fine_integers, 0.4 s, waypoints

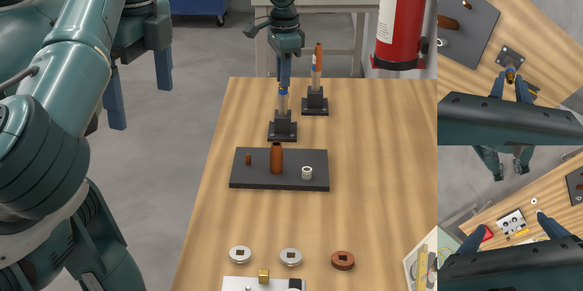R 285 -45 372, 0 0 -100, 0 100 0, 110. L 277 559 146, 0 0 -100, -58 82 0, 23. Base. Camera 667 -611 695, -38 78 -51, 91 41 -4
28483,-4452,37233,-12,-31404,-10,11000,27724,55856,14572,-9503,29941,15,2258,0,0,0

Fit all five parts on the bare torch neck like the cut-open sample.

28486,-4451,37230,-14,-31404,-10,11000,27788,55807,14568,-9453,29953,18,970,0,4,1
